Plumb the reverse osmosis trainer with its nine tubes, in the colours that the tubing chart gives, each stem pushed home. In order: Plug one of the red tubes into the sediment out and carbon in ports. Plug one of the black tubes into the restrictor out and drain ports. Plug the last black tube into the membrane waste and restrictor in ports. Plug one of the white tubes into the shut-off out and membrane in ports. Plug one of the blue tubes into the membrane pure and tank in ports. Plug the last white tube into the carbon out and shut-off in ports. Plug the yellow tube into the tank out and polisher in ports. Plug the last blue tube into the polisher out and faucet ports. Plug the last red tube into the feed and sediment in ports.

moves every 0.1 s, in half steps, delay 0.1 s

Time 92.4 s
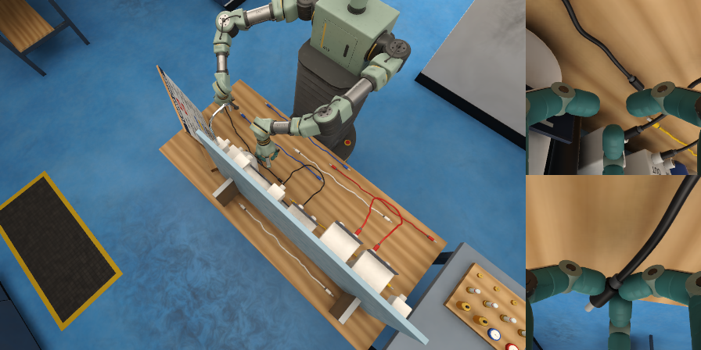C571 R431815465482596524409493459009t500485632i509508631m495509630e452727513 L496800371512595472580507559024t500520633i518490633m483490633e554716379

R489488523503488503500
R477478544504478504500
R466464564506464506500
R460454573507458504500
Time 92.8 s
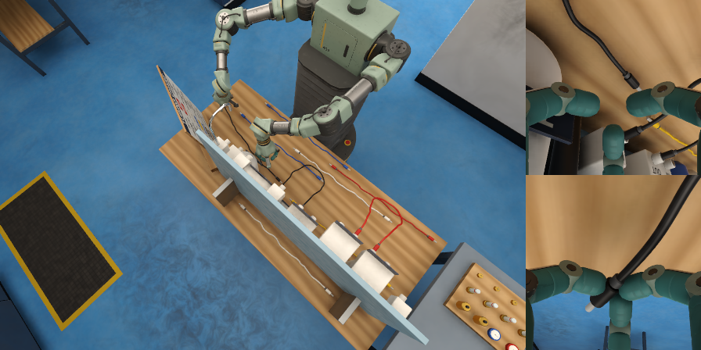C571 R428813470478595524414493450009t500485632i509508631m495509630e452725519 L496800371512595472580507559024t500520633i518490633m483490633e554716379

R460442573507452504500
R463438570507454504500
R477462550506466503500
R491494530503480503500
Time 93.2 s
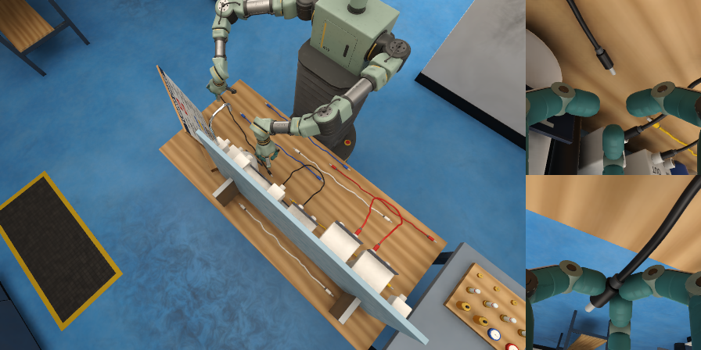C571 R422805481471593521428493431009t500485632i509508631m495509630e452721532 L496800371512595472580507559024t500520633i518490633m483490633e554716379

R500510511
hold
hold
hold
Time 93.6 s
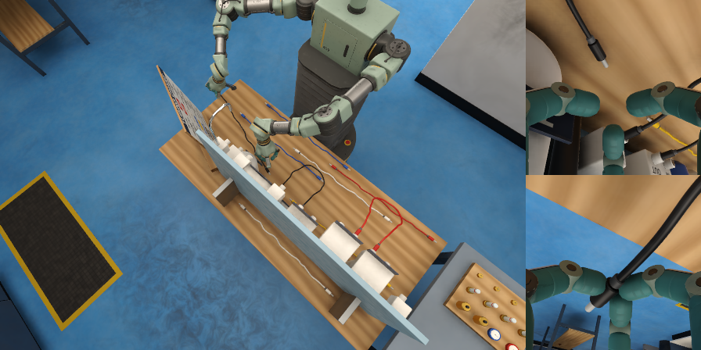C571 R421807482470593520431493428009t500485632i509508631m495509630e452722533 L496800371512595472580507559024t500520633i518490633m483490633e554716379

hold
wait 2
L499524496499506504500
L493552493496510510500
L489586492496516516500
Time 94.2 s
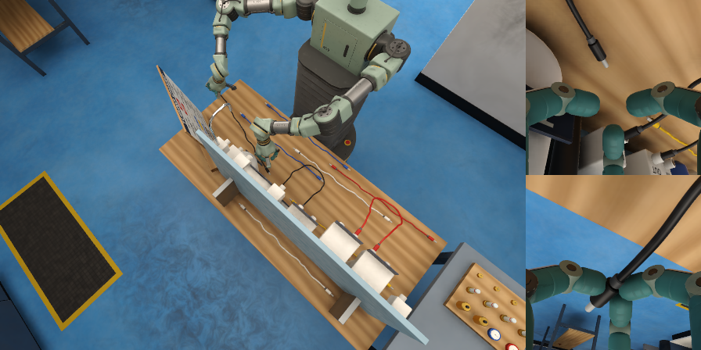C571 R421807482470593520431493428009t500485632i509508631m495509630e452722533 L495802371511595472581508558024t500520633i518490633m483490633e554719379

L484604490493518518500
L484606490496516516500
L489596492
L493574496
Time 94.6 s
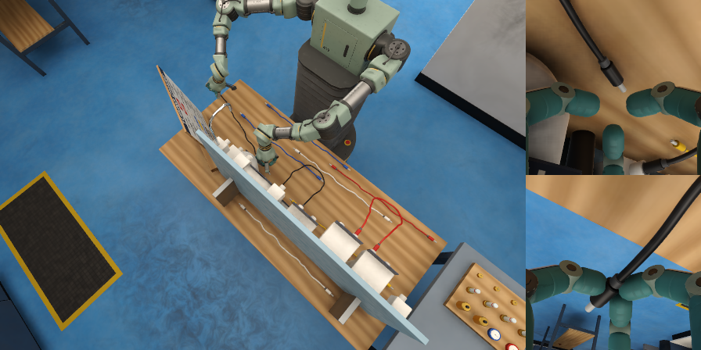C571 R421807482470593520431493428009t500485632i509508631m495509630e452722533 L492818369500595469585516551024t500520633i518490633m483490633e555731381

L499554499
L503550494
hold
R501498499
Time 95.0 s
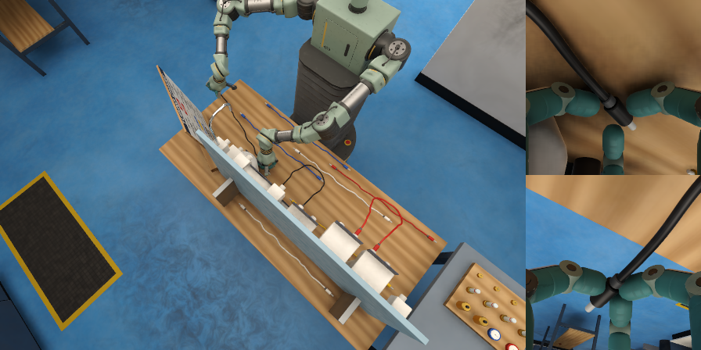C571 R421807482470593520431493428009t500485632i509508631m495509630e452722533 L491826370496595468585520549024t500519631i517490633m483490633e555736383

hold
hold
Lt500502502i500501500
Lt500498502i496503500m504502500
Lt500497502
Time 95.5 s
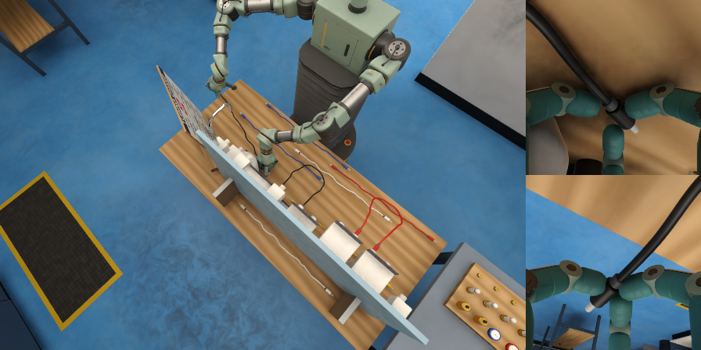C571 R421807482470593520431493428009t500485632i509508631m495509630e452722533 L491826370496595468585520548023t500519631i517490633m483490633e555736383

Li496503500m505503500
Lt500502501i499500499m501501499
L503502494t500498498i494504495m506505495
L503496494t500493495i488507490m512508489
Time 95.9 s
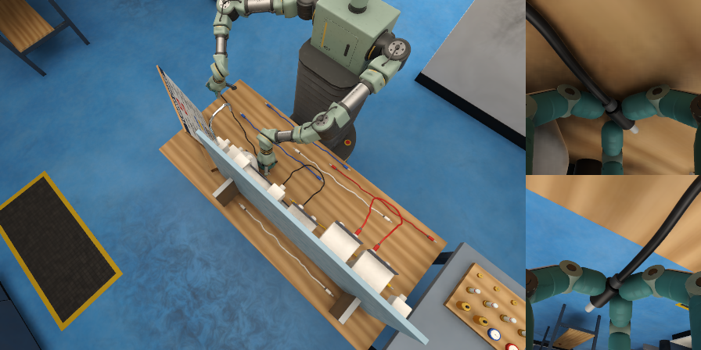C571 R421807482470593520431493428009t500485632i509508631m495509630e452722532 L491826369495595468585521548017t500516631i514492633m486491633e555736383

L503484494t500493496
L506470497t500491496i491507494m510508493
L508454500i491507494m508508494
L510438504t500490495i490508493m507509494e497454486
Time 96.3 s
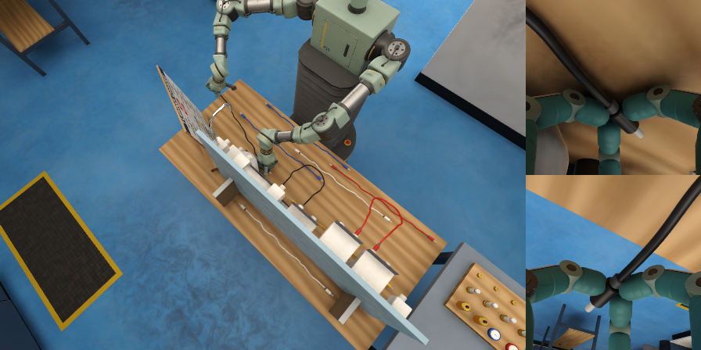C571 R421807482470593520431493428009t500485632i509508631m495509630e452722533 L491825370496595468585520548010t500516631i509493630m494492629e556734382

L513432507t500488494i489508491m508509492
L513446507i488509490m508510491
L511468505i489509491m508510492
Lt500490495i491508493m505509494
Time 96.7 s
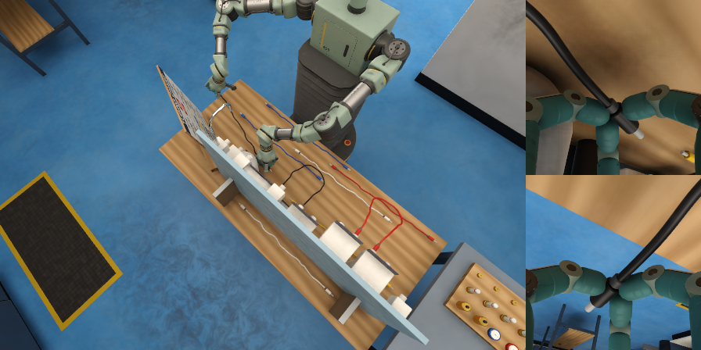C571 R421807482470593520431493428009t500485632i509508631m495509630e452722533 L493817370498595468585518549009t500516631i508493630m495491629e556727379

hold
hold
Lm506509494
hold
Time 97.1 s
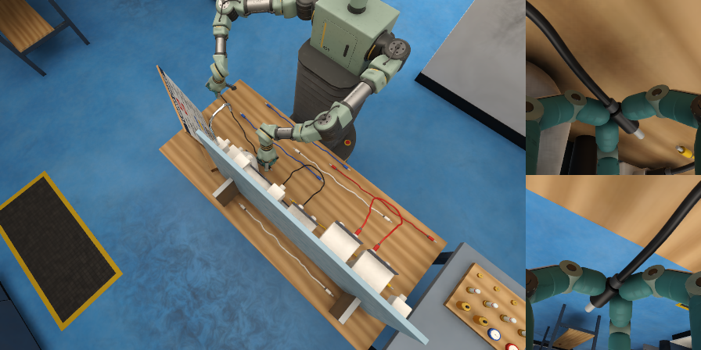C571 R421807482470593520431493428009t500485632i509508631m495509630e452722533 L493816370499595469585517549009t500516632i508493631m495491630e556727378

hold
hold
R516498510499498499500 L533494509503498500500
R530498518499498496500 L563492519504496499500
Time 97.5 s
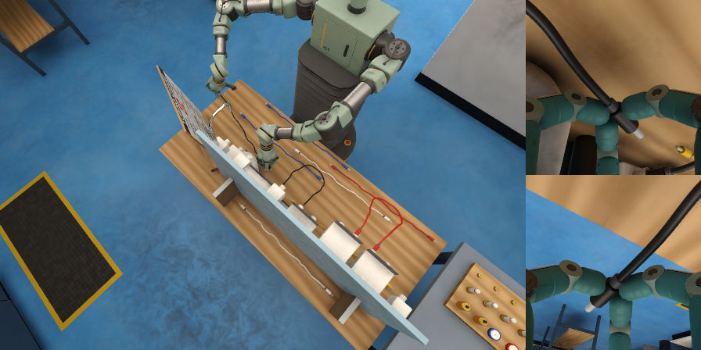C571 R421807482470593520431493428009t500485632i509508631m495509630e452722533 L494816371499595469585517550008t500516632i508493631m495491630e557727378

R548500525497496494500 L597490530507494498500
R564500526497496492500 L617488541510492498500
R575502523496494490500 L627488548513490498500t500488494i489508491m506510492
R578504520496494490500 L631488552514490497500t500487493i488509490m508511491
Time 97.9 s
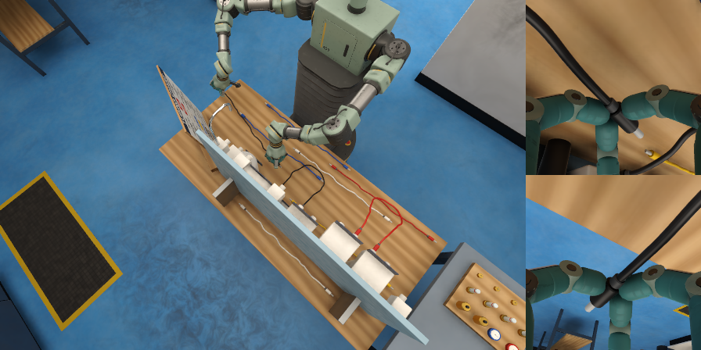C571 R430807486473595518432494426009t500485632i509508631m495509630e453721539 L509814376500596473583515553008t500516632i508493631m495491630e566722369

R582506516496494490500 L631490555514490497500t500486492i486510488m510511489
R585506513496496490500t500511494i491491492m506490493 L632490556513490496500t500485491i485511487m510512488
R586506512496496490500i492492493 L632490556513490496500
R586506512496496490500 L632488556511490497500m511513488
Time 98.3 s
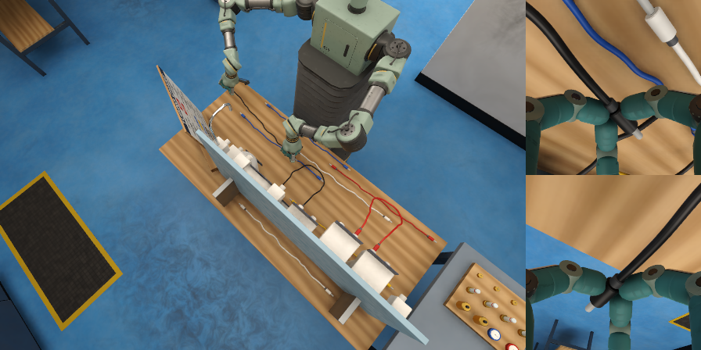C571 R443809488478596514434496425009t500485632i509508631m495509630e455722543 L530813385503598480581510558008t500515632i508493632m496491630e577719361

R585506510496494490500 L632488556513490498500
R584504512496494490500 L629488553513490498500t500489494i489509491m507510493
R577504513496496490500 L621490548511492497500
R564502515497496492500 L607490540511492497500
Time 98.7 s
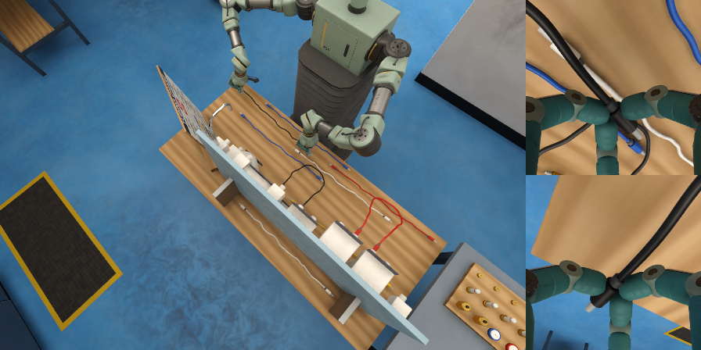C571 R456810489482598512436497423009t500485632i509508631m495510630e456723545 L550812393504599486578505563008t500515632i508493632m496491631e588718356

R543500511e500498503 L574492527
hold
hold
hold
